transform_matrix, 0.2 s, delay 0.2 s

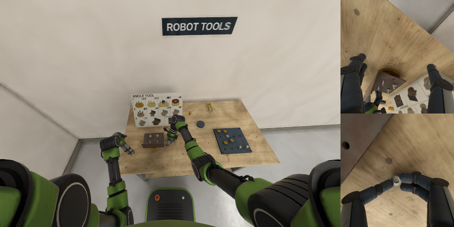R 509 -14 10, 0 0 -100, 81 -59 0, 11, tips 0 -16 128, 12 13 130, -12 12 131. L 447 306 97, 13 -22 -97, 86 50 0, 126, tips 0 75 145, 12 -74 147, -12 -74 147. Base. Head 0 52. Camera 109 1 887, 62 0 -79, 0 -100 0
right matrix: 0.587 0.809 -0.003 0.509 0.809 -0.587 -0.001 -0.014 -0.003 -0.002 -1.000 0.010; gripper: 0.011; thumb: 0.000 -0.016 0.128; index: 0.012 0.013 0.130; middle: -0.012 0.012 0.131
left matrix: -0.487 0.864 0.132 0.447 0.834 0.504 -0.224 0.306 -0.260 0.001 -0.966 0.097; gripper: 0.126; thumb: 0.000 0.075 0.145; index: 0.012 -0.074 0.147; middle: -0.012 -0.074 0.147
base: 0.000 0.000 0.000
head: 0.001 0.901

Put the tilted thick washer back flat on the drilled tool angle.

right matrix: 0.745 0.667 -0.001 0.510 0.667 -0.745 -0.003 -0.020 -0.002 0.002 -1.000 0.012; gripper: 0.007; thumb: 0.000 -0.014 0.127; index: 0.012 0.011 0.130; middle: -0.012 0.011 0.129
left matrix: -0.487 0.864 0.132 0.447 0.834 0.504 -0.224 0.306 -0.260 0.001 -0.965 0.097
head: -0.001 0.901
